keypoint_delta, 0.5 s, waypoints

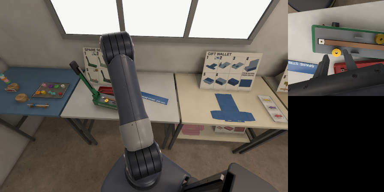R -148 697 579, 1 100 0, -99 1 -12, 38. Base. Camera 1551, 0 77 64, 100 0 0

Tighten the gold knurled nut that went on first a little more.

R501520499493500502502499503 B500500500
